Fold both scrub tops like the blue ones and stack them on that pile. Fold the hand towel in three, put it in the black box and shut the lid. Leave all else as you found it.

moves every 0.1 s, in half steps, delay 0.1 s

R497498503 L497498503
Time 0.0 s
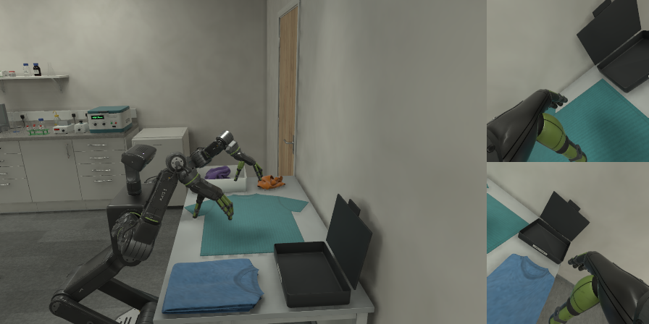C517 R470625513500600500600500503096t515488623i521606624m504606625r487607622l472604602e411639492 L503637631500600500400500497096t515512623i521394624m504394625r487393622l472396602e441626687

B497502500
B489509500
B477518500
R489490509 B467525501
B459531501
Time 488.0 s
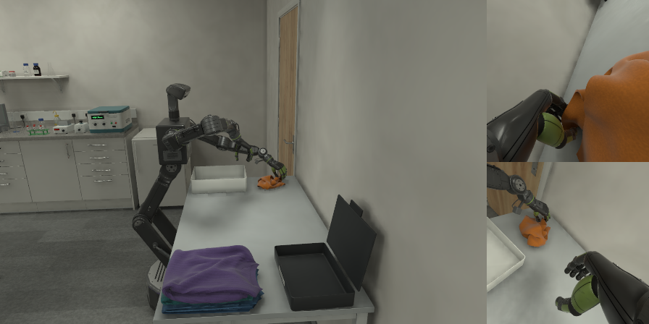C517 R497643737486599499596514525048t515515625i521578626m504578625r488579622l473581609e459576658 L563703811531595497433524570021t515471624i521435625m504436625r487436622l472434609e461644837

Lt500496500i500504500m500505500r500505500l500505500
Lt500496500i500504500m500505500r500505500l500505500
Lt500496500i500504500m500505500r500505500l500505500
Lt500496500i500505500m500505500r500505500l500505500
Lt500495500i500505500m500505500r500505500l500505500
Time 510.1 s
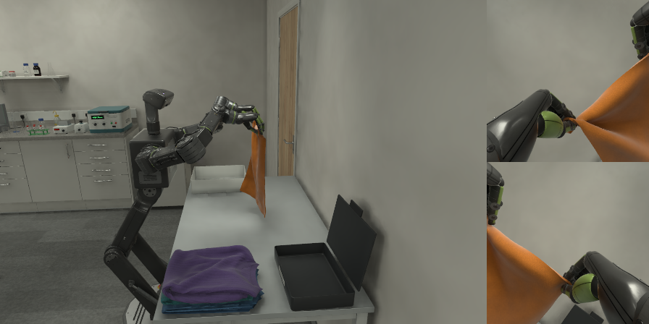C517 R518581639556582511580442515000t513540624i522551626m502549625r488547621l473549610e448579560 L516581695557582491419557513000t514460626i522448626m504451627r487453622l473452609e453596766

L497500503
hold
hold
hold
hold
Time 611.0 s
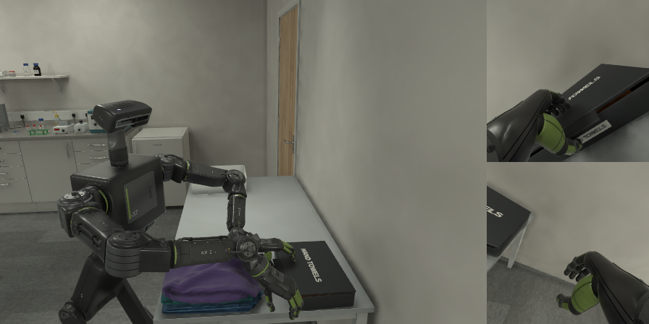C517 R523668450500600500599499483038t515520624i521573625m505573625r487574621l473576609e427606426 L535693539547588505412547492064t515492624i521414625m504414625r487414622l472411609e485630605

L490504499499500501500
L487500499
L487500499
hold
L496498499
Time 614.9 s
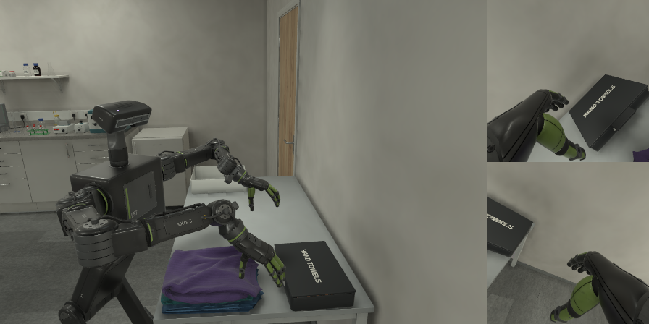C517 R508643453500600500599499483089t515495624i521600625m504599625r487600622l472599605e416594418 L518642564526597496405526516090t515506624i521401626m504401625r487400622l472400605e464603646

hold
hold
hold
hold
hold
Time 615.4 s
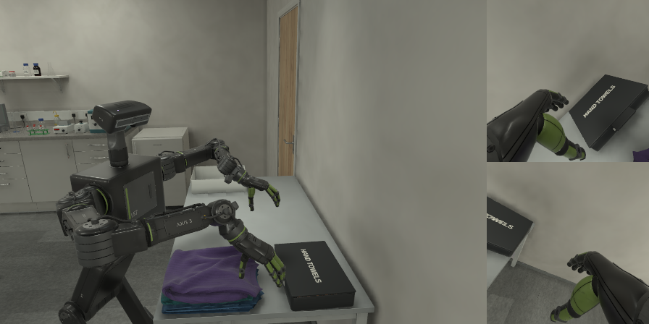C517 R508643453500600500599500483089t515495624i521600625m504599625r487600622l472599605e416594418 L518642564526597496405526516090t515506624i521401626m504401625r487400622l472400605e464603646

done
